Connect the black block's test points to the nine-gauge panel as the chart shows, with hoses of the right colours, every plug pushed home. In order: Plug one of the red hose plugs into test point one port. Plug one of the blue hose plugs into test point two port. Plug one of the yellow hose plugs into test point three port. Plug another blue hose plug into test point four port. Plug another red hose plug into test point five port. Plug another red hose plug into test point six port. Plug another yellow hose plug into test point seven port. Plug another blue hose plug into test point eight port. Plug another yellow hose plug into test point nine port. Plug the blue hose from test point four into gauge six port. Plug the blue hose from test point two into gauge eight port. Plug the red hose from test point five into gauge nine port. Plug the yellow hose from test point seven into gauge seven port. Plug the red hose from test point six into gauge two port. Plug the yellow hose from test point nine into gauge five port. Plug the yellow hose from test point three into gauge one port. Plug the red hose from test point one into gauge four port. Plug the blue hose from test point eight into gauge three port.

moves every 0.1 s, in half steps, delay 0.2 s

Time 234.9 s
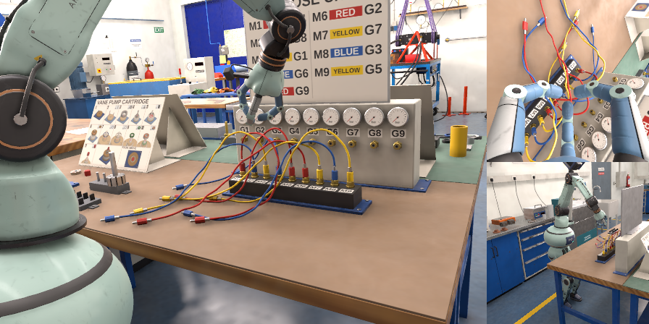C515 R499537498466587536535476590020t500482632i516509632m484509632e459438432

R441506574471518511500
R441506574472518509500
R440506573471520506500
R440506573471520504500
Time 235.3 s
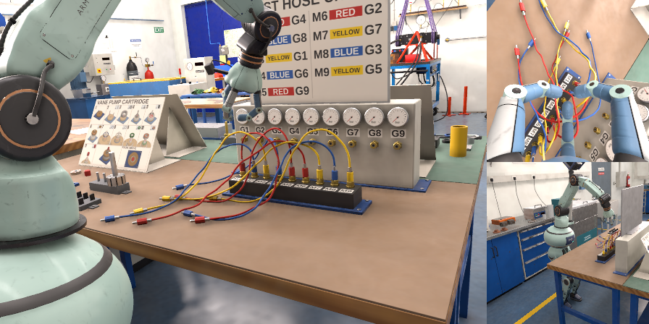C515 R487538514464591521548499588020t500482632i516509632m484509632e456443442

R441506576471520504500
R439508580471522504500
R436514581472522503500
R432526581473522501500
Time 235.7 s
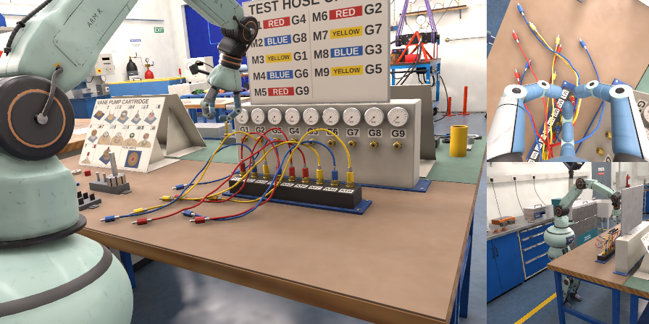C515 R474539530463593506560519577020t500482632i516509632m484509632e454452456

R433538577474522499500
R443556566476520500500
R451574552478520499500
R463588538478520499500
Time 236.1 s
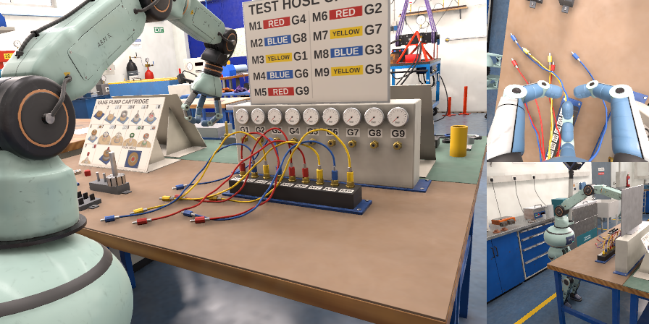C515 R460547546463593492572533561020t500482632i516509632m484509632e450471472

R472594527481518498500
R480596515486516498500
R485590509488514497500
R491576505492508498500
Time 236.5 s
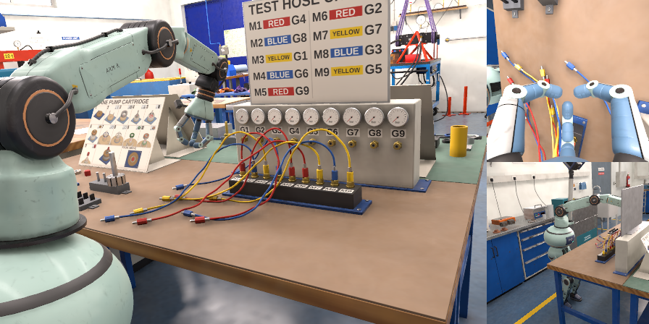C515 R453567552463592484579540546020t500482632i516509632m484509632e448492481

R497560503
R499534502500502500500
hold
hold
